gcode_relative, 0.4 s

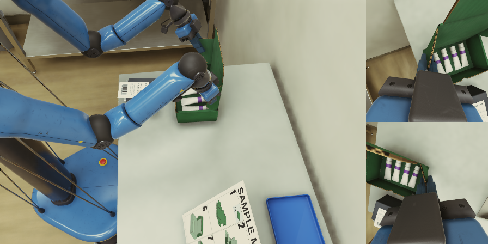R 628 -9 1048, 32 18 -93, 50 -87 0, 7. L 629 245 1026, 52 -28 -80, -48 -88 0, 6. Base. Camera 482 -560 1827, 5 51 -86, 100 -9 0

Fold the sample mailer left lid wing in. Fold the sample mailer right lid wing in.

T1 G91 G1 X-3.8 Y11.1 Z0.1 A-0.1 B-0.2 C-15.1 S0.0
T2 G91 G1 X-4.0 Y-10.2 Z-0.5 A-0.1 B0.1 C13.0 S0.2
